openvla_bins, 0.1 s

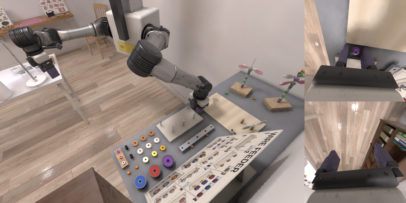R -519 -151 715, 10 68 72, 79 39 -48, 94. L 256 41 805, 10 68 72, 55 57 -61, 35. Base. Camera 1450, -10 -68 -72

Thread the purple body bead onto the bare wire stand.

128 128 128 128 128 128 255 128 128 128 128 128 128 43 128 128 128
